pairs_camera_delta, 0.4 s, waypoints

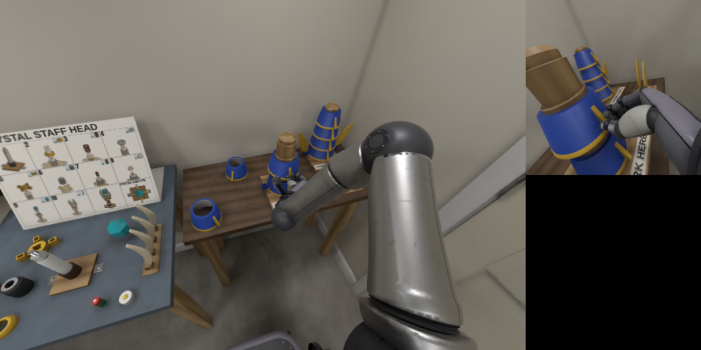R 97 7 676, -28 -40 87, 95 -21 21, 1, tips 13 32 105, 19 46 105, 5 45 105, -9 36 47. Base. Head -15 46. Camera 628, 0 -69 -72

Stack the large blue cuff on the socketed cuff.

position x=+1 y=+8 z=+8 grip=-1 thumb thumb_x=+5 thumb_y=+40 thumb_z=-25 index index_x=-3 index_y=-19 index_z=-10 middle middle_x=-2 middle_y=-21 middle_z=-15 ring ring_x=+0 ring_y=+0 ring_z=+1 | base forward=-1 left=+0 turn_left=+0.0 | head pan=+0.3 tilt=+0.1
